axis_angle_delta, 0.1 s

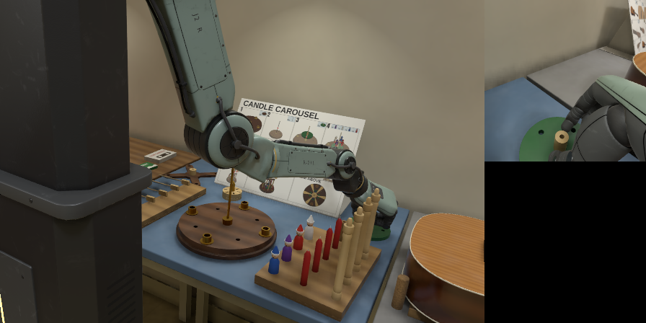R 652 -268 34, 43 14 -89, 40 -92 5, 18, tips 20 30 149, 20 82 150, 8 52 89, -14 48 79. Base. Camera -398 -414 527, 84 44 -34, 48 -87 7

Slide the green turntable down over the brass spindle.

position: 0.0 0.0 -0.1; rotation: -0.42 0.82 -0.38 0.1; gripper: 1.2; thumb: -0.1 0.4 0.0; index: 0.0 -0.4 0.0; middle: 0.0 0.0 0.1; ring: 0.0 0.0 0.0
